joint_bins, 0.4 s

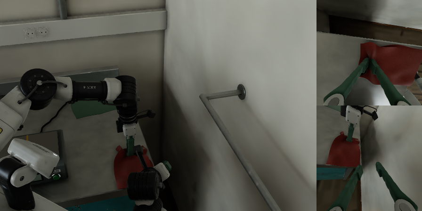R joints 82 20 -61 133 43 -106 -31, 602 -77 997, 77 22 -60, 60 -59 54, 44. L joints 144 1 -127 58 -66 36 -78, 720 119 895, 1 -3 -100, -73 -68 1, 2. Torso joints 327. Camera -129 -471 1878, 70 39 -59, 49 -87 2

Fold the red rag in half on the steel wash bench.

128 128 128 128 128 128 128 90 140 133 134 144 124 112 140 7 128
